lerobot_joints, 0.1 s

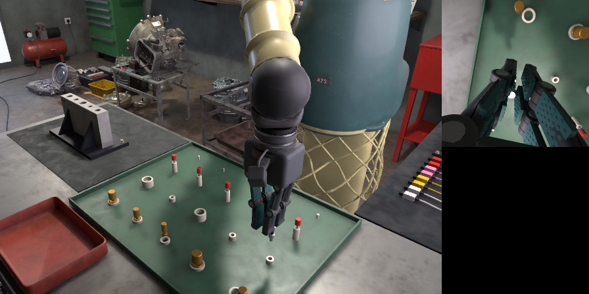R joints 125 -11 30 65 -21 -63 46, 870 146 123, 0 0 -100, -16 -99 0, 10. Torso joints 582. Camera 1323 344 522, -74 -48 -48, -55 84 0
{"j1.pos": 124.8, "j2.pos": -10.7, "j3.pos": 30.4, "j4.pos": 64.7, "j5.pos": -21.2, "j6.pos": -63.3, "j7.pos": 45.7, "grip.pos": 9, "t1.pos": 581.5}

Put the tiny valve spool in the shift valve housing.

{"j1.pos": 124.9, "j2.pos": -10.5, "j3.pos": 30.4, "j4.pos": 65.2, "j5.pos": -21.2, "j6.pos": -63.0, "j7.pos": 45.7, "grip.pos": 0, "t1.pos": 581.6}
